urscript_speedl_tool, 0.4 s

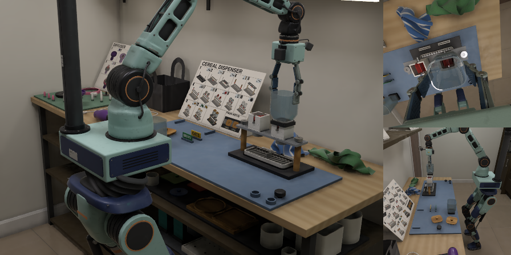R 320 395 1604, 0 100 0, 63 0 -77, 83. Base. Camera 669, 0 30 95, 100 -1 0

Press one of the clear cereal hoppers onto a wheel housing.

speedl(in_tool([0.000, 0.000, 0.000, 0.00, 0.00, 0.01]), a=5)
rq_move(72)
set_base([0.000, 0.000, 0.000])
